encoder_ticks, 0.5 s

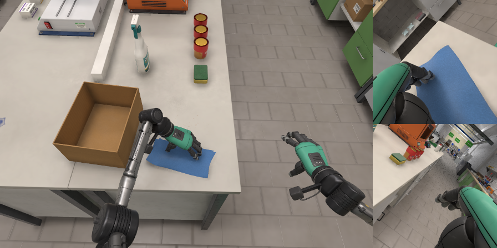R joints 19 68 -30 137 18 -57 59, 468 -197 152, 41 6 -91, 90 13 41, 96, tips 15 -12 123, 21 106 124, 4 106 125, -12 107 122, -28 104 102. L joints 48 20 -27 62 72 -96 -85, 529 145 17, 1 -3 -100, 22 98 -3, 96, tips 15 12 123, 21 -104 125, 4 -106 125, -13 -107 122, -27 -101 104. Torso joints 324. Camera 142 138 832, 54 -1 -84, 2 -100 2
2267,2827,1710,3608,2257,1401,2716,96,15,-12,123,21,106,124,4,106,125,-12,107,122,-28,104,102,2593,2274,1736,2752,2864,961,1079,96,15,12,123,21,-104,125,4,-106,125,-13,-107,122,-27,-101,104,324

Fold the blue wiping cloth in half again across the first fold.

2267,2826,1710,3608,2257,1400,2715,96,15,-12,123,21,105,125,4,106,125,-12,106,122,-29,105,102,2594,2272,1735,2748,2863,963,1076,96,15,12,123,21,-105,125,4,-106,125,-13,-106,122,-28,-104,102,324
